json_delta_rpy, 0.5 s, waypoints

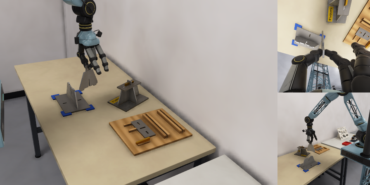R 563 336 1072, 3 -5 -100, 46 -89 6, 0, tips 0 -14 175, 30 95 176, 0 9 178, -30 108 170. Camera 269 -901 1614, 37 79 -48, 92 -39 6

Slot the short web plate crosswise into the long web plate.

{"arm": {"position": {"x": -69.6, "y": 78.3, "z": 3.4}, "rotation": {"roll": -0.6, "pitch": -0.6, "yaw": -18.8}, "thumb": {"thumb_x": 0.0, "thumb_y": 17.5, "thumb_z": -8.5}, "index": {"index_x": 0.0, "index_y": 0.3, "index_z": -0.1}, "middle": {"middle_x": 0.0, "middle_y": -28.1, "middle_z": -15.8}, "ring": {"ring_x": 0.0, "ring_y": 0.2, "ring_z": -0.1}}}
